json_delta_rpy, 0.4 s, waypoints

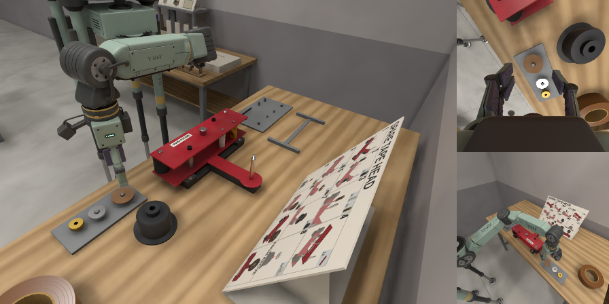R 683 -303 107, -1 1 -100, 97 -25 -1, 72. Base. Camera 1178 -444 522, -56 56 -61, 68 73 5

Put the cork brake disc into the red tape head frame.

{"arm": {"position": {"x": -0.8, "y": -7.3, "z": -76.2}, "rotation": {"roll": -0.2, "pitch": -0.4, "yaw": -0.7}}}
